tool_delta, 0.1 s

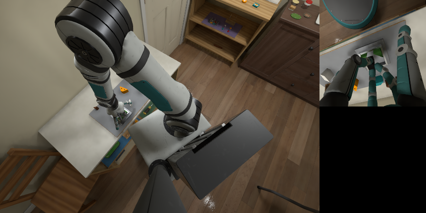R -258 795 262, -4 100 3, -93 -5 37, 13, tips 0 -13 145, 95 -31 143, 7 10 146, -11 13 147, -89 -29 145. Camera 895, 0 93 36, 100 0 0

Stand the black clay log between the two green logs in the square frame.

R500500500498499495488t500507496i505498496m496498498r507492495l500500500
